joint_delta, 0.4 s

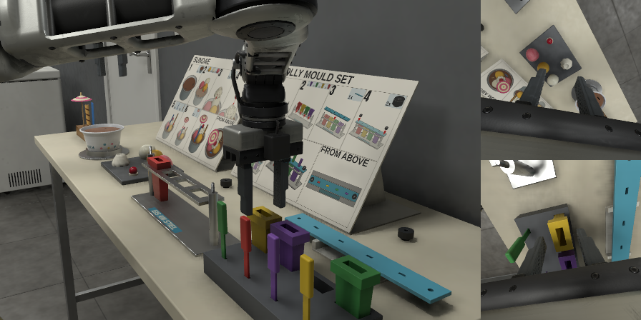R joints 105 47 -117 108 -85 72 -30, 424 -209 107, 0 0 -100, 100 -4 0, 49. L joints 110 72 -93 104 -80 104 -108, 400 362 261, 1 0 -100, -62 78 -1, 46. Torso joints 405. Base. Camera 12 -776 374, 53 80 -27, 84 -55 -1

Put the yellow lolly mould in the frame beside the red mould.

R482496494495484484503500 B500500500
